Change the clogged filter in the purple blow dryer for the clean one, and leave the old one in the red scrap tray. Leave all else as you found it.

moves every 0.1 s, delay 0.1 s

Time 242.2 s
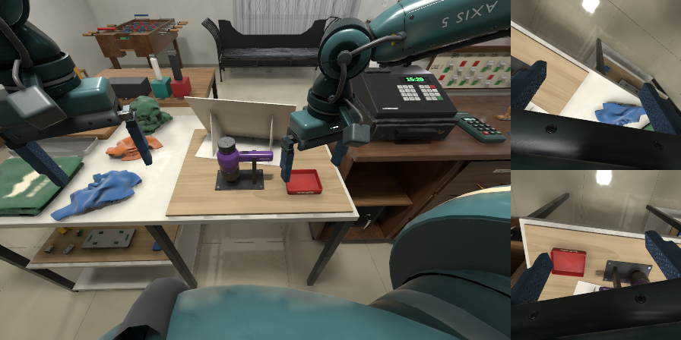C545 R529571325500600500407500463110e595489300 L442554308500600500407500462110e387512259

hold
B503499500
B513498500
B525496500
B537494500
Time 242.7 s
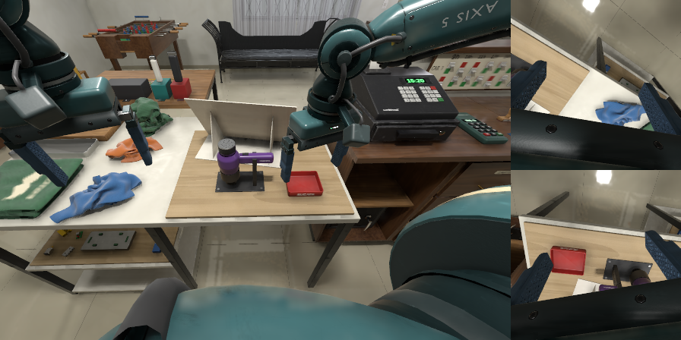C544 R529571325500600501407501463110e595489300 L442554308500600501407501462110e387512259

B547492501
B554491501
B558490500
B560490500
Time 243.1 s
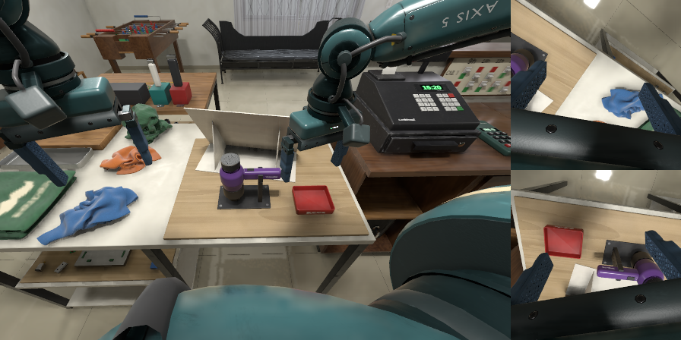C545 R529571325500600500407500463110e595489300 L442554308500600500407501462110e387512259

B561490500
B558491501
B552492501
B543493500
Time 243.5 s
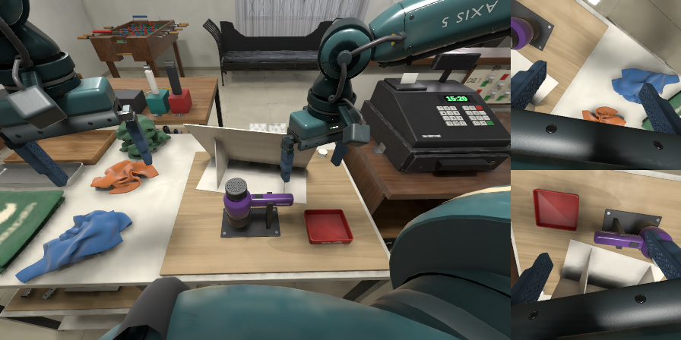C545 R529571325500600500407500463110e595489299 L442554308500600500407500462110e387512258

B533494500
B523496500
B511498500
hold
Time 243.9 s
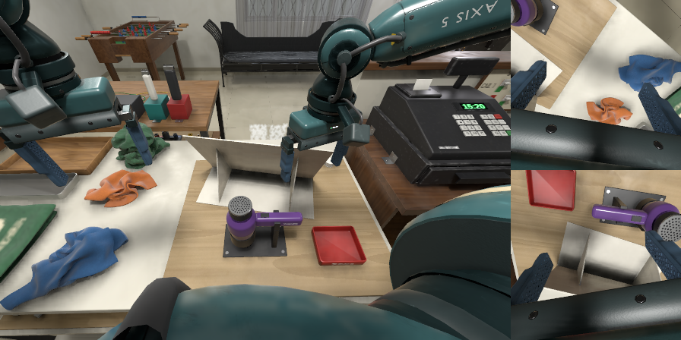C545 R529571325500600500407500463110e595489299 L442554308501600500407500462110e387512258

hold
hold
hold
hold
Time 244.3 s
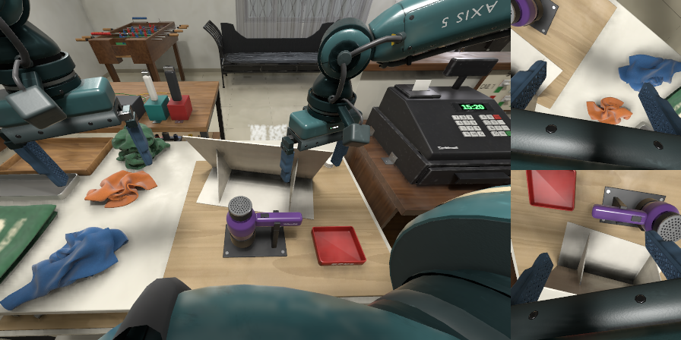C545 R529571325500600500407500463110e595489300 L442554308500600500407500462110e387512258

hold
hold
R506495500500500500495 L511499503500504500497
R512490500500500500486 L523499507500509500492
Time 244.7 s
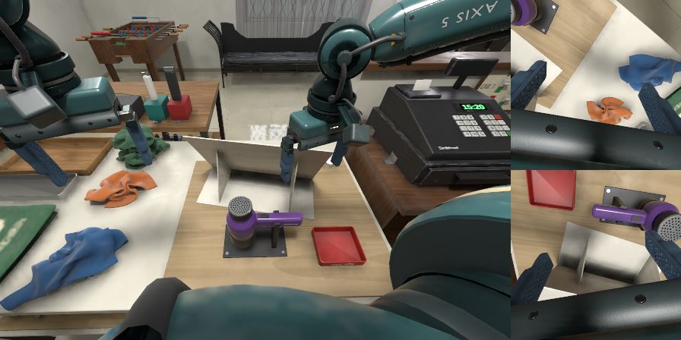C545 R529571325500600500407501463110e595489300 L442554308500600500407501463110e387512259

R519485499 L535498511500512500500
R523482498500500500489 L542496513500515500494
R525479498 L546496514500516500500
R527478498500500500488 L546497514500517500495e537495526
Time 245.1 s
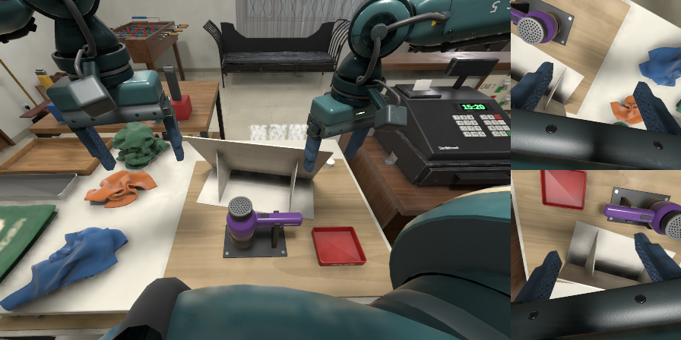C545 R539562324500600501407500463086e607495291 L461553314500600500401500485096e401510272

R527477499 L547497514500517500500e539494523
R527477499499499499491 L547496514501517500495
R524480499 L544497513501516500500
R520484499500500499496 L539497512500514500500
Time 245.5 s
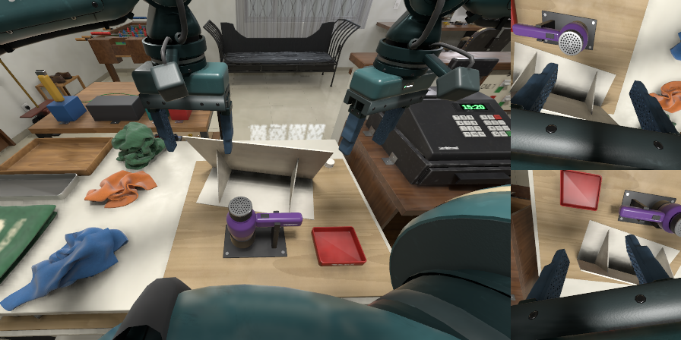C545 R551553324500600500407500462068e616504285 L481551320500600500401500511086e419508281

R515487500 L530498510500511500500
R511491500 L521499506501508500500
R506495500 L511499503
L503499501500501499503
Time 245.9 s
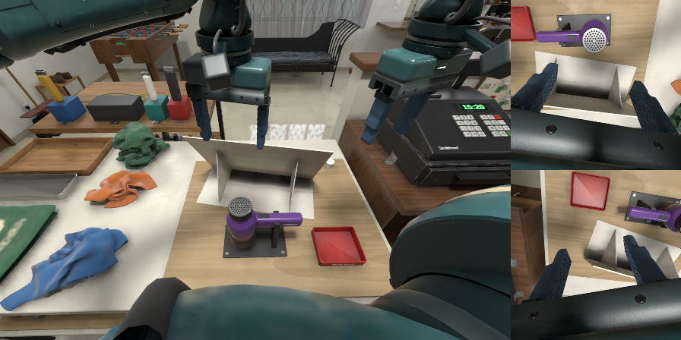C545 R556548324500600501407500462064e618507283 L492551323499600500403499524086e429509284

hold
L499501500500500500495
hold
L500500500
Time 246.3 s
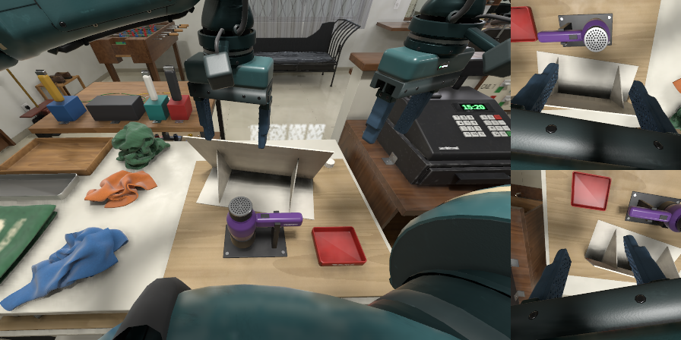C545 R556548324501600500407501463064e618507283 L491551323500600500403500524084e429509284

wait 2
R500501500 L500501500
R500506500e500505498 L500506500e500504499
R500512500e500512498 L500512500e500511499
R500517500e500518499 L500517500e500518500
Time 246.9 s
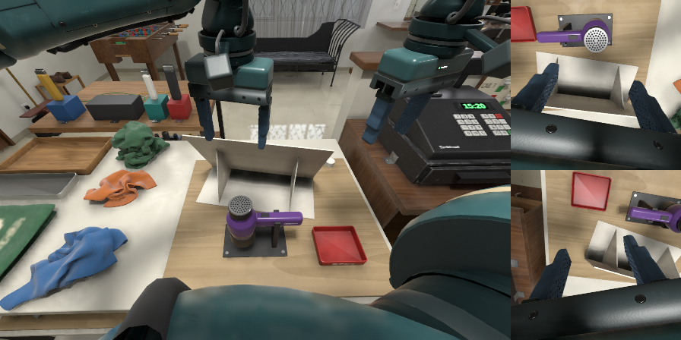C545 R556548324501600500407501462064e618507283 L491551323500600500403500524084e429508284

R500522500e501522500 L500523500e499522501
R500526500e501524501 L500526500e499523501
R500525500e501523500 L500524500e499522500
R500523500e501522500 L500523500e499522500
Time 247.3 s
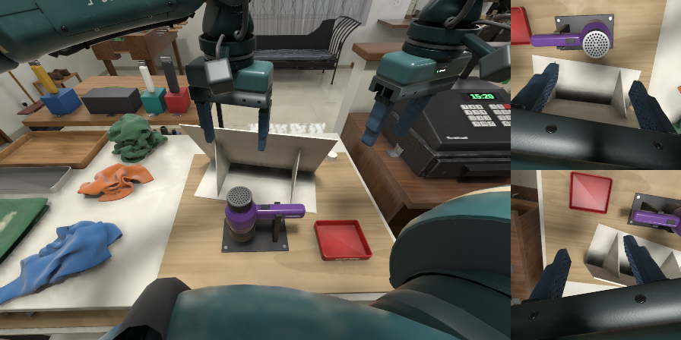C545 R556550324501600500407501463064e618508283 L491552323500600500403500524084e429509284

R500519500e500520500 L500520500e500520500
R500519500e500519500 L500519500e500519500
R500518500e500518500 L500518500e500519500
R500518500e500519500 L500519500e500519500
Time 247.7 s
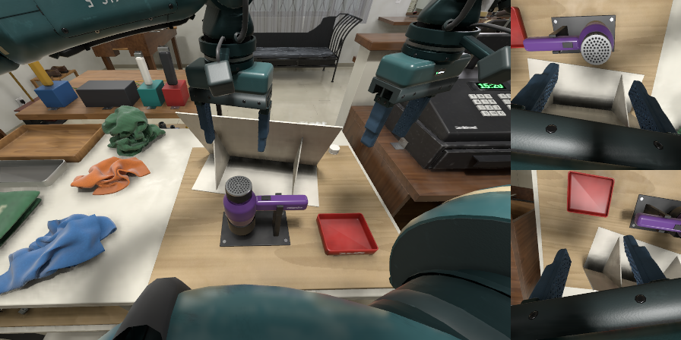C545 R556550324501600500407501462064e618508283 L491552323500600500403500524084e429509285

R500519500e500519500 L500519500e500519500
R500519500e500519500 L500519500e500519500
R500518500e500519499 L500518500e500519500
R500519500e500520499 L500519500e500520500
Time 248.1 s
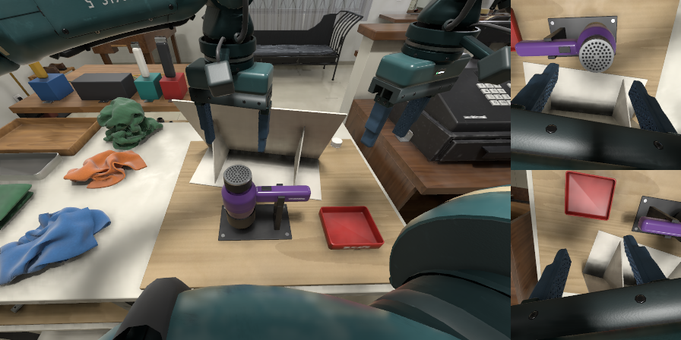C545 R556550324501600500407501463064e618508283 L491552323500600500403500524084e429509285

R500520500e500520500 L500520500e500520500
R500519500e500519500 L500519500e500519500
R500515500e499516499 L500515500e501517499
R500509500e499511498 L500509500e501512499
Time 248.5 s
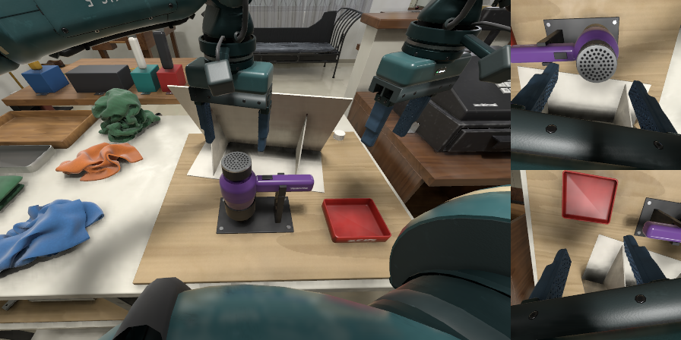C545 R556549324501600500407501463064e618507283 L491551323500600500403500524084e429509284

hold
hold
hold
hold
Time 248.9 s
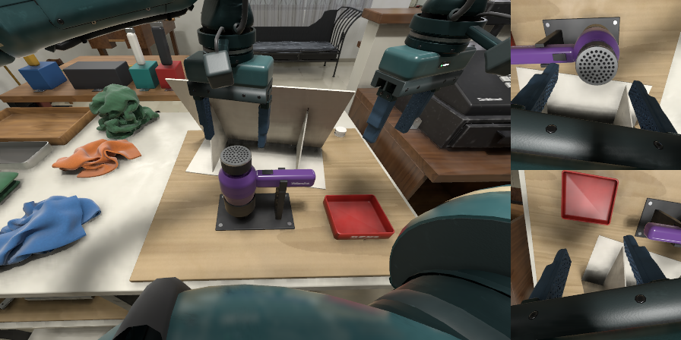C545 R556548324501600501407501463064e618507283 L491550323500600500403500524084e429508284

hold
L500505500500504500503
L500511500500508500495
L499515500500512500500
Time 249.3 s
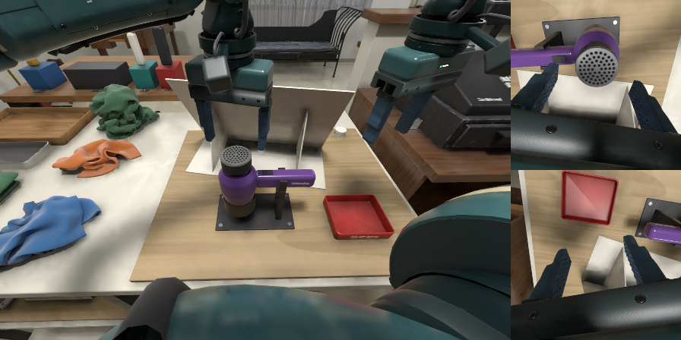C545 R556548324501600500407501463064e618507283 L492553323500600500405500530083e429510285

L499518500500514500492
L499519499500514500500
L499517499500514500500
L500513499500511499500
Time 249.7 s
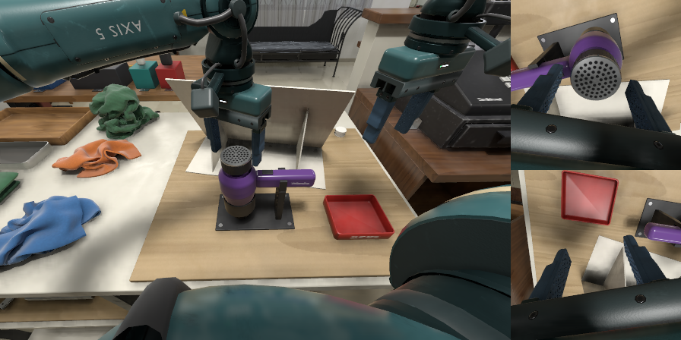C545 R556548324501600500407501463064e618507283 L491561323500600500413500550075e427514286

L500509500500507499500
L500505500500504500500
L500501500500501500503
hold
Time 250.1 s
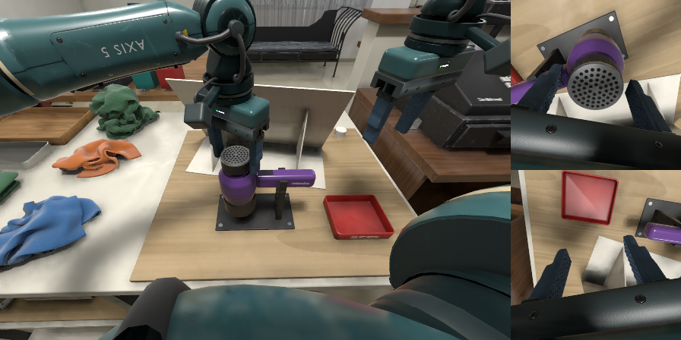C545 R556548324501600500407501463064e618507283 L491563323500600500417500556076e426516286

L500500500500500500460
L500500500500500500460
L500500500500500500460
L500500500500500500460
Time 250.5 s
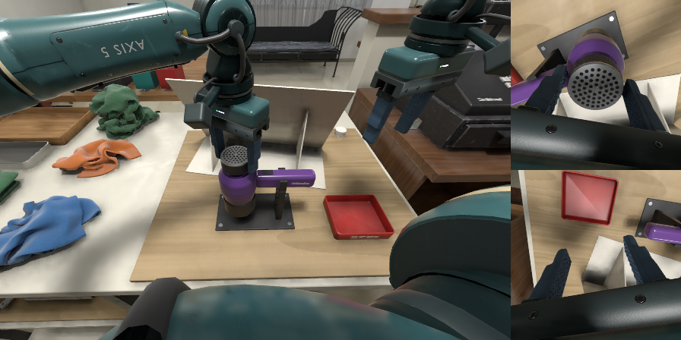C545 R556548324501600500407501463064e618507283 L491563323501600500417500556062e426516286

L500500500500500500460
L500500500500500500490
L500500500500500500490
L500500500500500500490
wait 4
R499500500499504501500 L500500500500490501500
R499500499498509502500 L500500500500479501500
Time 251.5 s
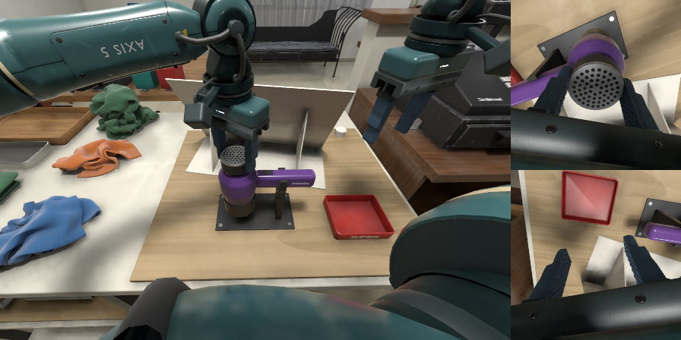C545 R556548324500600500407501463064e618507283 L491563323500600500416500554056e426516286

R499500499497513503500 L500500501500465500500
R499500499497515504500 L500500501500454500500
R499500500497516504500 L500500501500450500500
R499500500497517503500 L500500500500450500500e502489497
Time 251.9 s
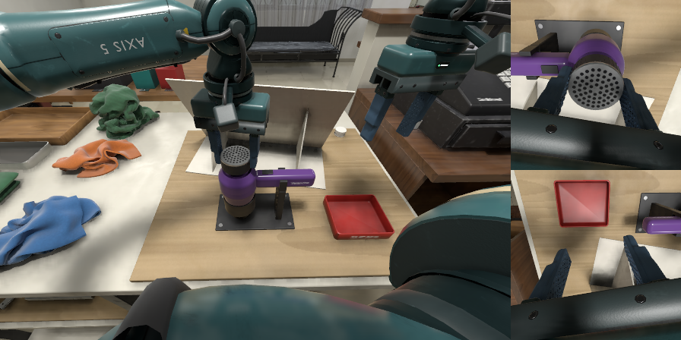C545 R556548323495600497402495483064e619508282 L491563323500600500400500500056e427514286

R498500499497517503500 L500501500501450500500
R498499499497517504500 L500501500501450500500
R499500500496517504500 L500501501500449500500
R499500500496517503500 L500500501500450500500
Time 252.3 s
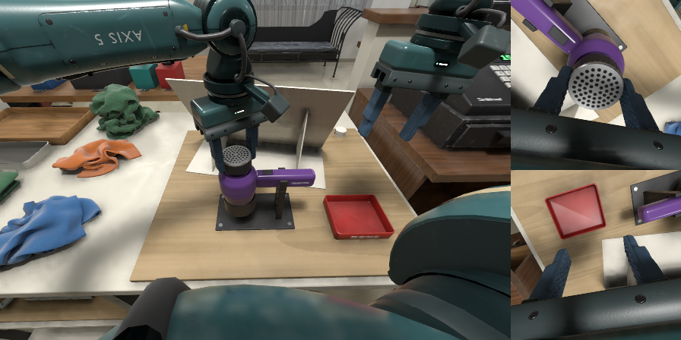C545 R555548323488599494401489510064e620510281 L491563323500600500429500430056e427509284

R499500500497517503500 L500501501500450500500
R499499500497517504500e503502494 L500501500500450500500e504488496
R498499500496516504500 L500501500500450501500
R498500500496517504500 L500501500500450500500
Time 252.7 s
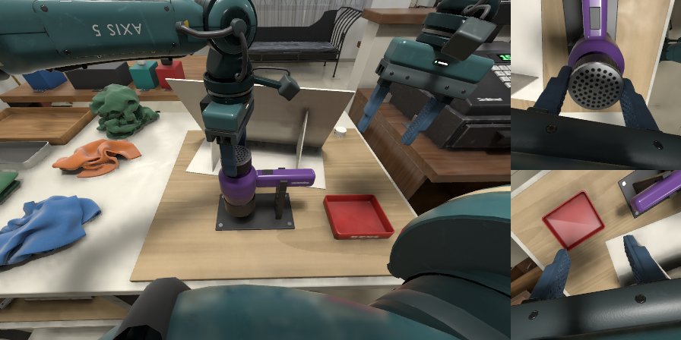C545 R555548323481598493408485537064e621511279 L491563323500600500498500400056e429504282

R499500501497517504500 L500501500500450500500
R499500500497517503500 L500501500500450501500
R498500500496517503500 L500501501500450500500
R498499501496517504500 L500501501500450500500e507487494
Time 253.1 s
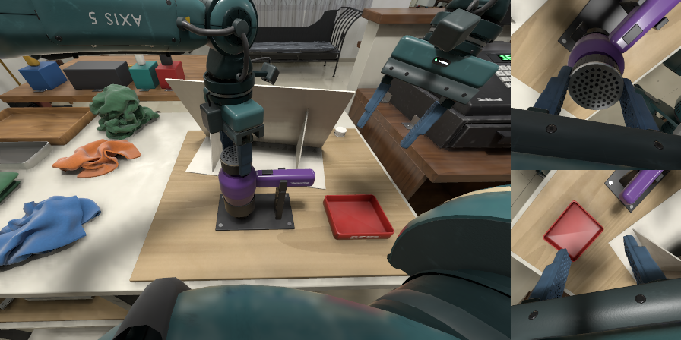C545 R554548323474596494422482560064e622511276 L491563323500600500568500427056e430500281

R499499501497517504500 L500501500500450500500
R499500500497516503500 L500501500500450501500
R499500501497516503500 L500501500500450501500
R499499501497517503500 L500501501500450500500
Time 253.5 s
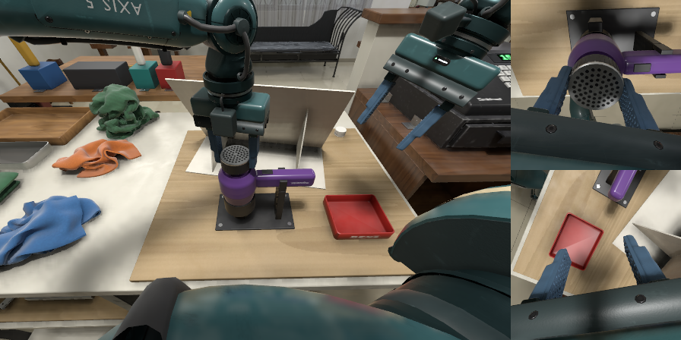C545 R553547323467594497442482579064e623510271 L491562323500600500600500495056e433494278

R499499501497517504500 L499501500500450500500
R499500501496517504500 L499501500500450501500e512486492
R499500501496517504500 L500501501500450501500
R499499501497517503500 L500501500500450501500
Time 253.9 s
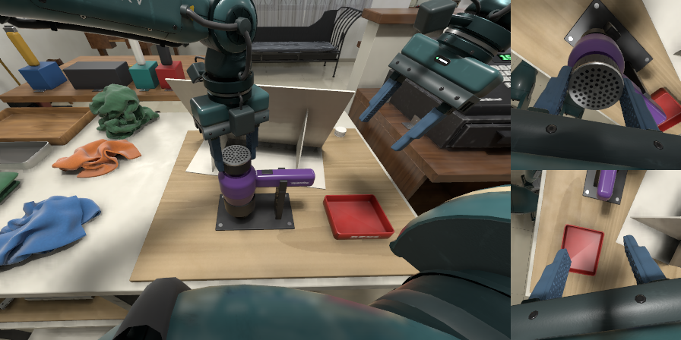C545 R553547323461592502466484593064e623507265 L491562323500600500575500566056e438489274

R499499501497517503500e497490485 L499501500500450501500
R499500501497517504500 L499501500500451500500
R499500501496517504500 L499501500500460501500
R499499502496517504500 L500501501500471501500
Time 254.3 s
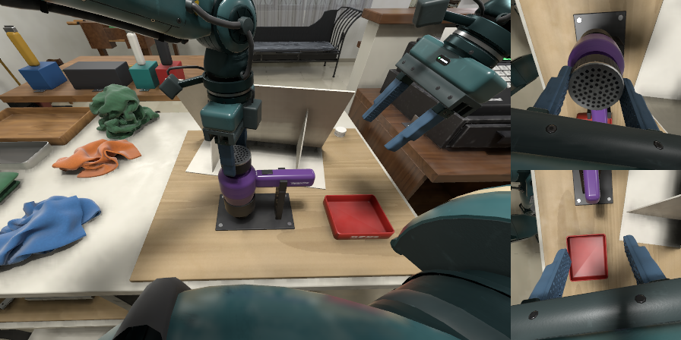C545 R553547324457590509493487599064e621503259 L491562323501600500510500599056e443484271

R499499502497517503500 L500501500500484500500
R500500501497517503500 L500501500500495500514
R500500501497517504500
R500499501497517504500 L500501501500504501500
